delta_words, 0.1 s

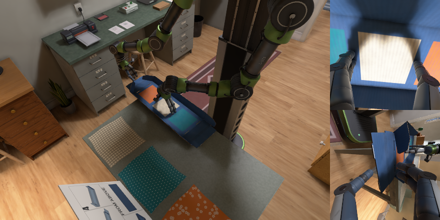R -283 923 1085, 56 52 -64, 35 -85 -39, 52, tips 0 -35 145, 12 34 147, -12 34 147. L -59 934 819, 1 100 -1, -68 1 73, 126, tips 0 75 145, 12 -74 147, -12 -74 147. Base. Camera 950, -5 77 64, 100 7 0

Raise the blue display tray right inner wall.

R right 13 down 13 near 16 tipaway 0 close 1t500500500i500499500m500499500 L right 2 down 15 near 4 tipaway 0 close 9t500496502i500504501m500504502 B500500500
